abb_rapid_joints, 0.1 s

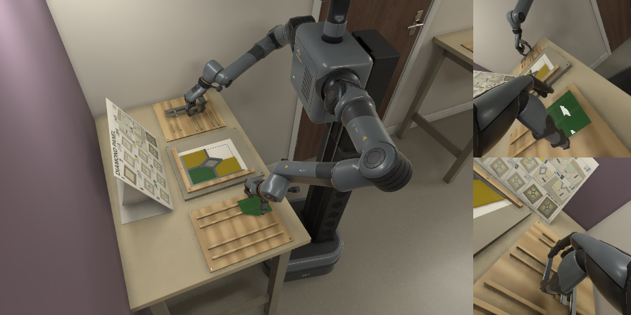R joints -5 61 -25 116 30 -45 33, 504 -315 47, 2 0 -100, 98 18 2, 30, tips 17 13 123, 26 76 125, 6 44 66, -13 41 59. L joints 25 100 -71 139 87 -16 -47, 333 237 51, 10 -1 -99, -20 98 -3, 95, tips 16 9 123, 29 -101 125, 6 -103 125, -13 -40 66. Torso joints 799. Base. Camera 539 942 1061, -12 -67 -73, -98 18 0
T_ROB_R: MoveAbsJ [-4.7,61.2,-25.2,115.9,30.5,-45.2,33.1], vmax, fine, tool0;
T_ROB_R: g_MoveTo 30.4;
T_ROB_R: Set_thumb [16.6,13.3,123.4];
T_ROB_R: Set_index [26.2,76.3,125.4];
T_ROB_R: Set_middle [5.6,44.0,66.1];
T_ROB_R: Set_ring [-13.4,41.3,58.8];
T_ROB_L: MoveAbsJ [24.9,100.1,-71.1,139.0,87.1,-16.0,-47.1], vmax, fine, tool0;
T_ROB_L: g_MoveTo 95.0;
T_ROB_L: Set_thumb [16.3,9.3,122.5];
T_ROB_L: Set_index [28.6,-101.2,125.1];
T_ROB_L: Set_middle [5.6,-103.0,124.8];
T_ROB_L: Set_ring [-13.1,-40.0,66.2];
Set_torso [798.6];
Set_base [0.0,0.0,0.0];

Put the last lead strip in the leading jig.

T_ROB_R: MoveAbsJ [-6.2,58.5,-26.0,122.8,24.0,-52.0,38.6], vmax, fine, tool0;
T_ROB_R: g_MoveTo 15.9;
T_ROB_R: Set_thumb [17.6,20.4,122.8];
T_ROB_R: Set_index [26.2,68.8,124.6];
T_ROB_R: Set_middle [5.6,43.9,65.5];
T_ROB_R: Set_ring [-13.3,41.5,58.6];
T_ROB_L: MoveAbsJ [24.9,100.1,-71.1,139.0,87.3,-16.0,-47.2], vmax, fine, tool0;
T_ROB_L: Set_thumb [16.3,9.6,123.6];
T_ROB_L: Set_index [28.3,-102.9,124.3];
T_ROB_L: Set_middle [5.6,-102.7,124.8];
T_ROB_L: Set_ring [-13.4,-40.0,65.6];
Set_base [-0.1,0.0,0.0];
